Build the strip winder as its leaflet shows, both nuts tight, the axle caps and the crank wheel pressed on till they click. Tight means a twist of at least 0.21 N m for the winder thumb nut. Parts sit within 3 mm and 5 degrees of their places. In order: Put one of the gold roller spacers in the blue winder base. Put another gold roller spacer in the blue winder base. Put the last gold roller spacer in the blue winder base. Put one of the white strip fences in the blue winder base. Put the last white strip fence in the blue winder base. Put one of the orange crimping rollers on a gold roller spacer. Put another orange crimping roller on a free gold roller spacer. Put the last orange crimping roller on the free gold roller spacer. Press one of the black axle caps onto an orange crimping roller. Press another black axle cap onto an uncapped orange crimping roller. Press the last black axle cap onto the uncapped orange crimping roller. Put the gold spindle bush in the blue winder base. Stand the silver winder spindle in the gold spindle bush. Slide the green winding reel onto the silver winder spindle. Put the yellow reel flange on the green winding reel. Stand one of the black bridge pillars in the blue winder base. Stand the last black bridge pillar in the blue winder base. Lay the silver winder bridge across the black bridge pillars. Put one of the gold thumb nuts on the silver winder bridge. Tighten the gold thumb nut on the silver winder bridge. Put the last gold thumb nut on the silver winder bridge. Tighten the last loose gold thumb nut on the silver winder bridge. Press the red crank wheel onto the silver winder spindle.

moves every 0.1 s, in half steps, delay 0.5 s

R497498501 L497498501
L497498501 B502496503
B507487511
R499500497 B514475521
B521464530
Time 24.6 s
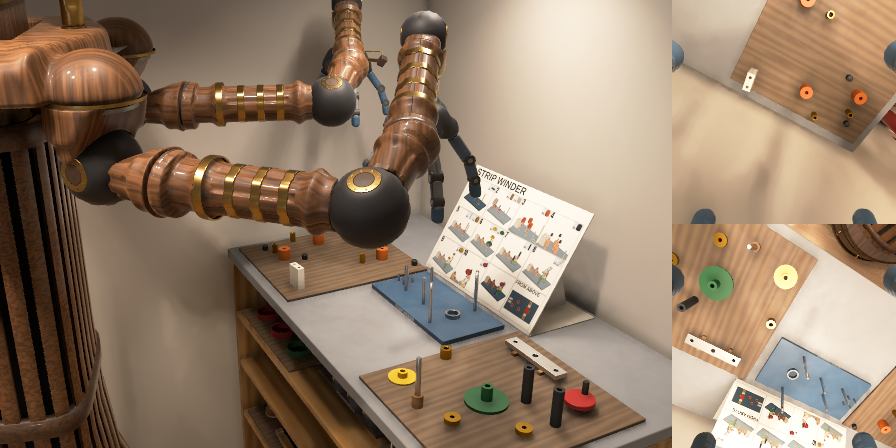C521 R535609571500600500481500598196t500390679i609500679m500609679r391500679e506582481 L505609742500600501520501402196t500610679i610500679m500390679r390500679e493581648

B526456537
B529451542
B531449544
B530450543
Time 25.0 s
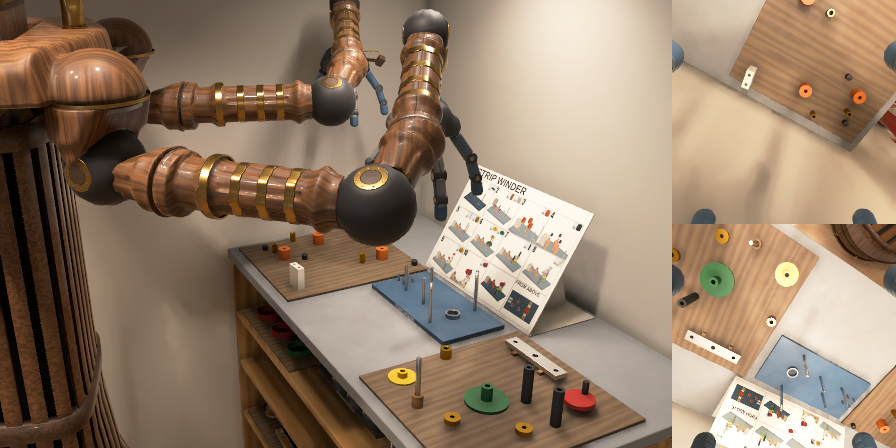C521 R537608572501600499479501598196t500390679i609500679m500609679r391500679e509582481 L503609742500600501522501402196t500610679i610500679m500390679r390500679e494581648

B527455539
B522462533
B516472525
B509483515
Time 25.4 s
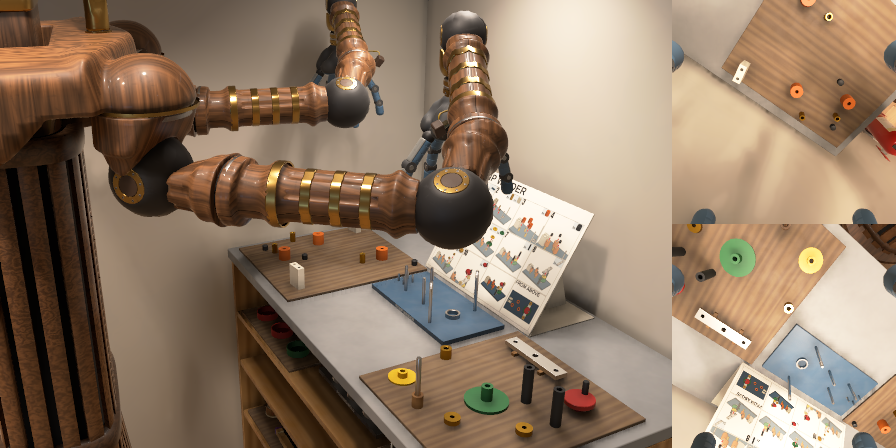C521 R555609573500600500468500595196t500390679i609500679m500609679r391500679e534583481 L501609739499600501533501406196t500610679i610500679m500390679r390500679e501581645

hold
hold
hold
hold
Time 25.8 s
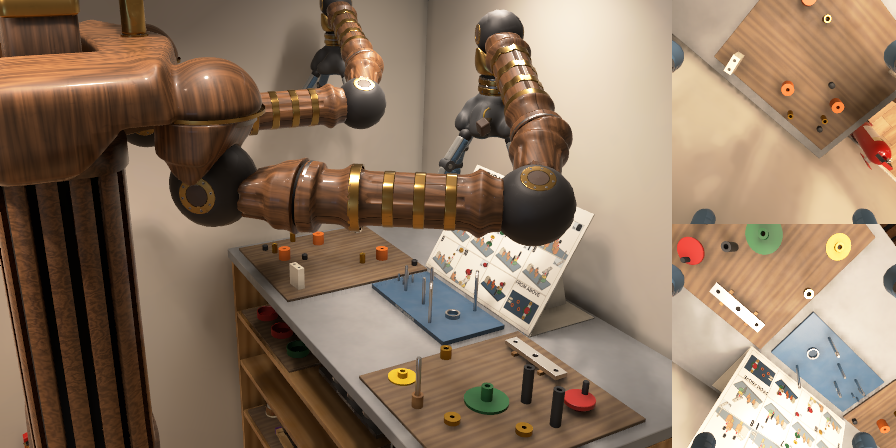C521 R569609578500600500457500590196t500390679i609500679m500609679r391500679e561582484 L498609736499600501543501410196t500610679i610500679m500390679r390500679e508581643

hold
hold
hold
hold
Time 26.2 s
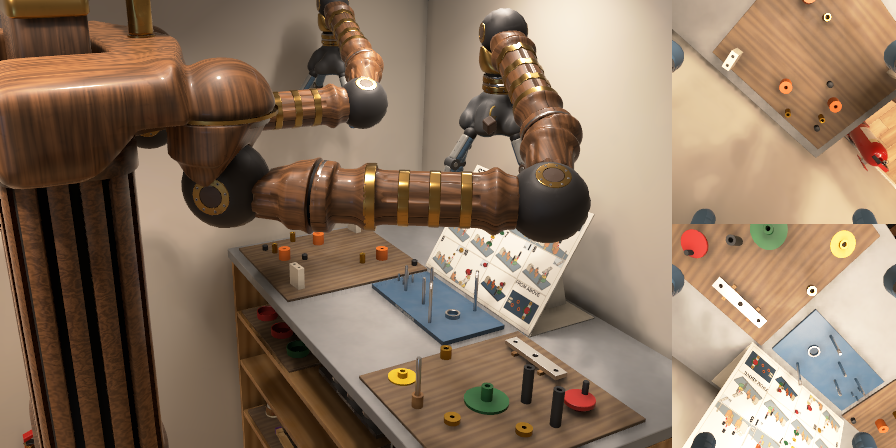C521 R570608579500600500456500590196t500390679i609500679m500609679r391500679e567582485 L496609736499600501545501411196t500610679i610500679m500390679r390500679e510581643

hold
hold
R497492500e501494506 L498492499e500496500
R498482499e501484506 L498482499e500484500
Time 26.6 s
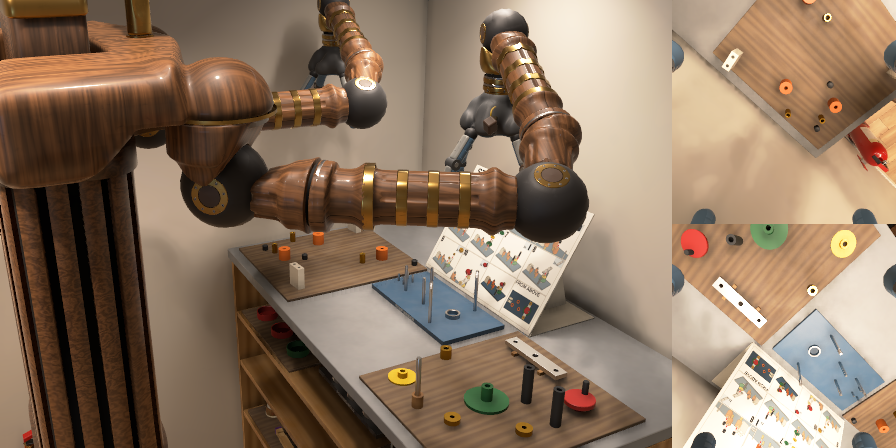C521 R571609579500600500456500590196t500390679i609500679m500609679r391500679e566582485 L497609736499600501545501411196t500610679i610500679m500390679r390500679e510581643

R498470499e500474503 L497470500e500472503
R496462499e501466506 L496462499e499466504
R496452499e501458506 L496452499e500458503
R497446500e501452506 L497446500e499452504
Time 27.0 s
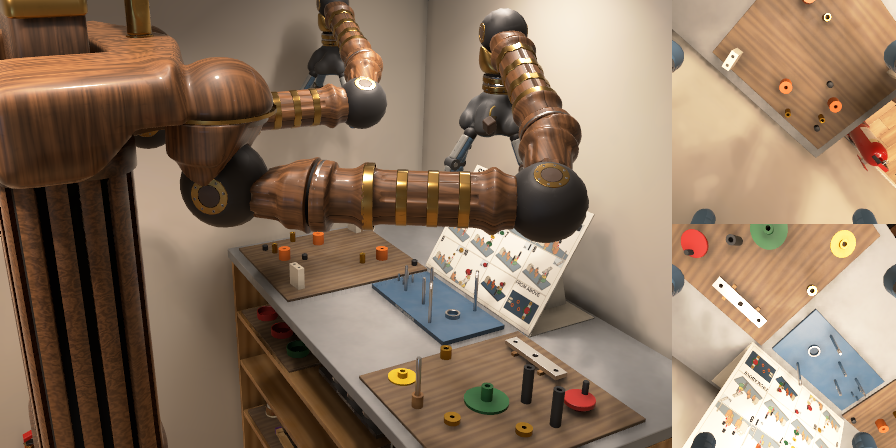C521 R571609579500600500456500590196t500390679i609500679m500609679r391500679e566582485 L496609736499600501545501411196t500610679i610500679m500390679r390500679e510581643

R497446500e502452507 L498446499e499452504
R497456500e501460506 L498456499e499462504
R498460499e501464506 L498462499e500466503
R498456499e501460506 L497458500e499458502
